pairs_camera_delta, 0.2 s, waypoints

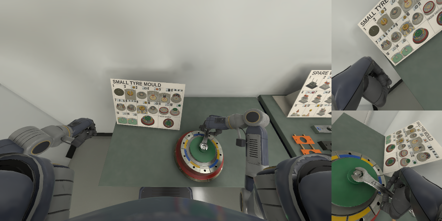R 221 118 623, -5 57 82, -91 -36 20, 4, tips 18 32 106, 18 59 109, 6 44 70, -10 41 62, -21 40 57. L -346 113 565, 0 56 83, -17 82 -55, 0, tips 21 -44 81, 17 -46 124, 6 -44 74, -10 -40 66, -22 -39 60. Base. Head 0 56. Camera 705, 0 -56 -83

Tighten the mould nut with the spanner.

R: position x=+1 y=+0 z=+0 rotation rx=-0.1 ry=+0.1 rz=+0.1 grip=-4 thumb thumb_x=+0 thumb_y=+2 thumb_z=-2 index index_x=+1 index_y=-5 index_z=-2 middle middle_x=+0 middle_y=+0 middle_z=+0 little little_x=+0 little_y=+0 little_z=+0 | L: position x=+0 y=+0 z=+0 thumb thumb_x=+0 thumb_y=-1 thumb_z=+1 index index_x=+0 index_y=-1 index_z=+0 middle middle_x=+0 middle_y=+0 middle_z=+1 ring ring_x=+0 ring_y=+0 ring_z=+0 little little_x=+0 little_y=+0 little_z=+0 | base forward=+0 left=+0 turn_left=+0.0
